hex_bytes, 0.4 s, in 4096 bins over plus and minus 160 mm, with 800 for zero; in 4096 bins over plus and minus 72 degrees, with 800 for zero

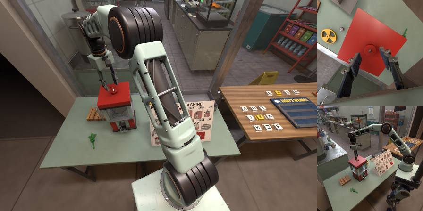R -272 445 549, 0 100 0, -55 0 -83, 56. Base. Camera 823, 0 75 66, 100 0 0

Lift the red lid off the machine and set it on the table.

7FA7F488D800800800987800800800
